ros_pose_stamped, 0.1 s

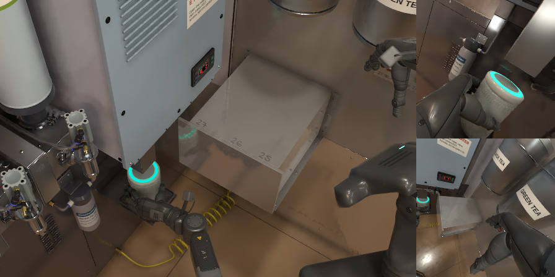R 428 -88 1134, 0 0 -100, 100 0 0, 96, tips 15 -12 123, 21 106 124, 4 106 125, -13 107 122, -28 104 102. L 682 367 530, 95 8 -32, 3 -99 -15, 86, tips 16 6 125, 21 -98 126, 5 -92 127, -12 -90 121, -27 -92 108. Camera -128 379 1804, 59 -15 -79, -20 -98 3
right_pose: {position: {x: 0.4281, y: -0.0884, z: 1.1344}, orientation: {x: -0.706, y: -0.708, z: -0.001, w: 0.001}}
right_gripper: {position: 0.0960}
right_thumb: {thumb_x: 0.0149, thumb_y: -0.0119, thumb_z: 0.1231}
right_index: {index_x: 0.0211, index_y: 0.1056, index_z: 0.1242}
right_middle: {middle_x: 0.0039, middle_y: 0.1063, middle_z: 0.1253}
right_ring: {ring_x: -0.0126, ring_y: 0.1067, ring_z: 0.1216}
right_little: {little_x: -0.0282, little_y: 0.1043, little_z: 0.1022}
left_pose: {position: {x: 0.6824, y: 0.3665, z: 0.5297}, orientation: {x: -0.811, y: 0.031, z: -0.581, w: 0.069}}
left_gripper: {position: 0.0858}
left_thumb: {thumb_x: 0.0163, thumb_y: 0.0055, thumb_z: 0.1249}
left_index: {index_x: 0.0206, index_y: -0.0985, index_z: 0.1264}
left_middle: {middle_x: 0.0046, middle_y: -0.0921, middle_z: 0.1267}
left_ring: {ring_x: -0.0123, ring_y: -0.0899, ring_z: 0.1214}
left_little: {little_x: -0.0273, little_y: -0.0917, little_z: 0.1083}

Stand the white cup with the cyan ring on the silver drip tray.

right_pose: {position: {x: 0.4283, y: -0.0884, z: 1.1346}, orientation: {x: -0.707, y: -0.708, z: 0.000, w: 0.001}}
left_pose: {position: {x: 0.6824, y: 0.3663, z: 0.5281}, orientation: {x: -0.811, y: 0.029, z: -0.580, w: 0.067}}
left_gripper: {position: 0.0711}
left_thumb: {thumb_x: 0.0159, thumb_y: -0.0099, thumb_z: 0.1274}
left_index: {index_x: 0.0201, index_y: -0.0960, index_z: 0.1274}
left_middle: {middle_x: 0.0046, middle_y: -0.0841, middle_z: 0.1262}
left_ring: {ring_x: -0.0123, ring_y: -0.0897, ring_z: 0.1214}
left_little: {little_x: -0.0272, little_y: -0.0917, little_z: 0.1088}
